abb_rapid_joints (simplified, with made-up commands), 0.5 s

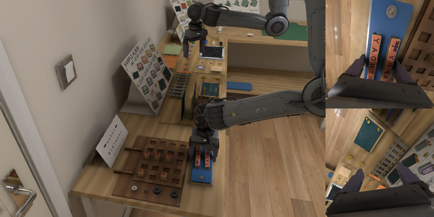R joints -15 4 -1 117 15 -102 32, 340 -272 210, 0 0 -100, 71 71 0, 94. L joints -19 25 -17 91 -35 -60 -31, 240 256 17, 0 -1 -100, 100 4 0, 78. Torso joints 771. Base. Camera 238 953 735, 18 -79 -58, -98 -20 -2
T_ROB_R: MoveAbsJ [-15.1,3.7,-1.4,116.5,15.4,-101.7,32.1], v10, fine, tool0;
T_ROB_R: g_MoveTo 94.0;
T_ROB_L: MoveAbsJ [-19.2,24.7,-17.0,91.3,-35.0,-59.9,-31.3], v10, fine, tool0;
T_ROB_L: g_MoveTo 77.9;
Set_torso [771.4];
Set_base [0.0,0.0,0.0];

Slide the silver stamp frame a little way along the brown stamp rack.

T_ROB_R: MoveAbsJ [-15.1,3.7,-1.5,116.5,15.4,-101.7,32.2], v10, fine, tool0;
T_ROB_L: MoveAbsJ [-19.4,25.0,-16.7,91.5,-35.1,-59.8,-31.3], v10, fine, tool0;
T_ROB_L: g_MoveTo 89.9;
Set_base [-0.1,0.0,0.0];
